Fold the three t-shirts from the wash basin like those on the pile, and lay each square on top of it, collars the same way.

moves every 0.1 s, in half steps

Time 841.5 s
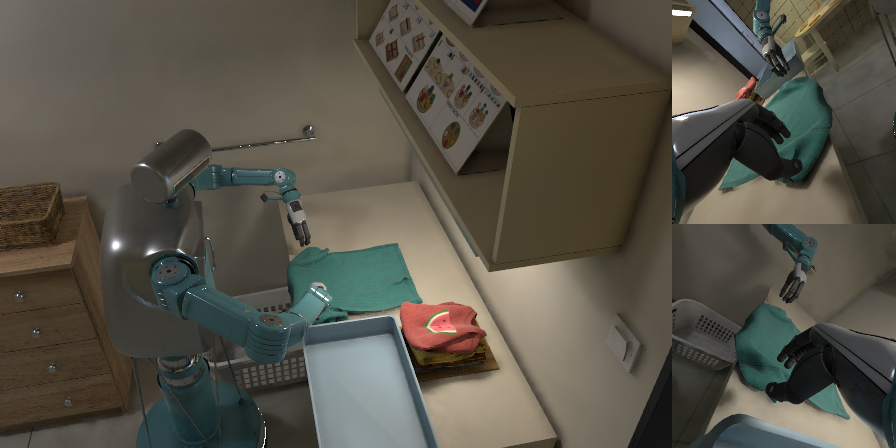C537 R477828581501598519503481598036t515521624i521573625m504572625e454756486 L461829666509598483458519589038t515479624i521427625m504427625e379792714

R513520506491480499500 L520518503509518505500
R513520506491482499500 L520520503510518503500
R512520504491482499500 L519522503510518503500
R512520504491482499500 L516522502508518503500
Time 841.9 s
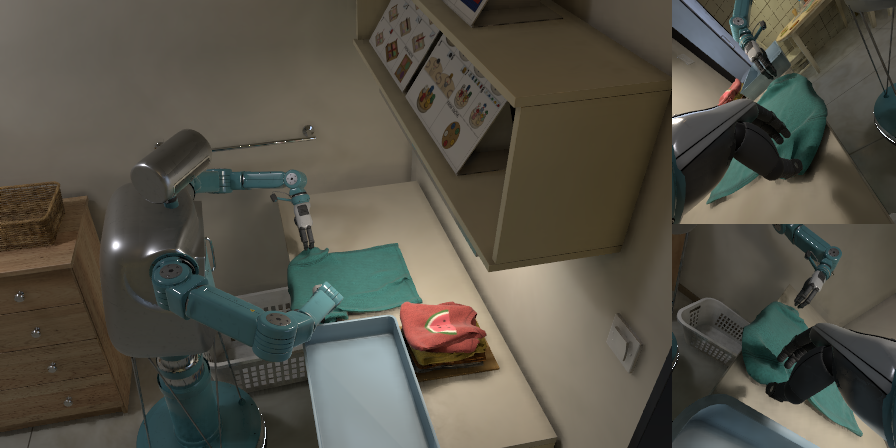C537 R479832581499599512490488599036t515521624i521573625m504572625e458760491 L464833667504599488469513594038t515479624i521427625m504427625e388794710

R507524501494488500500 L512524502505512502500
R505526502 L506524500
R502526499 L503524501
R500524500 L500524500
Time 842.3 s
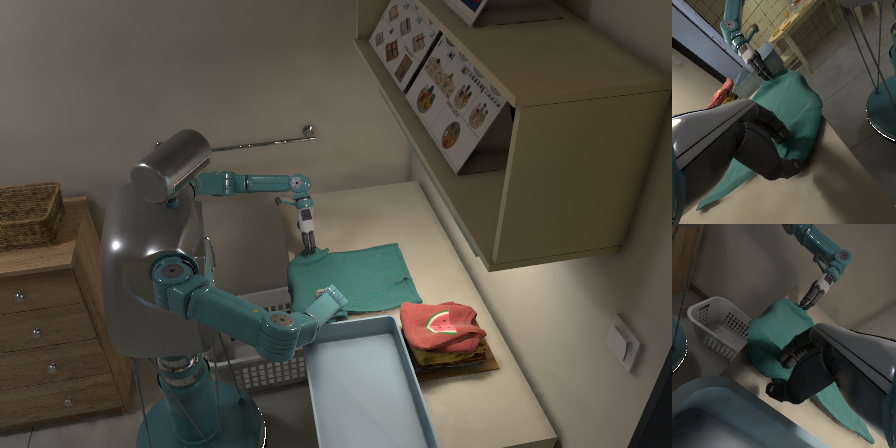C537 R480837582498599511486489598036t515521624i521573625m504572625e459764494 L466838667503599490473511596038t515479624i521427625m504427625e392796708

R500516500 L500516500
hold
hold
hold
L500502500
